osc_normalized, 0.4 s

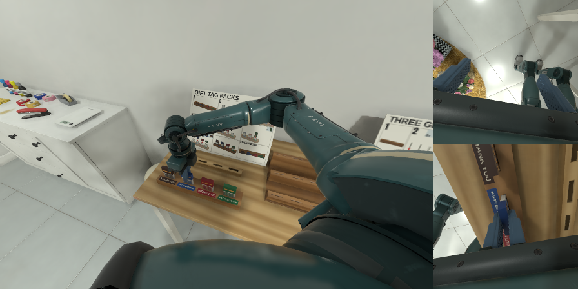R 447 -94 89, 0 0 -100, 68 -73 0, 11. L 352 378 213, 0 0 -100, 0 -100 0, 110. Base. Head -28 42. Camera 103 -39 537, 65 -35 -67, -47 -88 0

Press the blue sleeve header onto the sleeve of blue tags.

[-0.001, -0.001, -0.053, 0.000, 0.000, 0.000, 1.00, 0.000, 0.000, 0.000, 0.000, 0.000, 0.000, -1.00, 0.000, 0.000, 0.000, 0.000, 0.000]
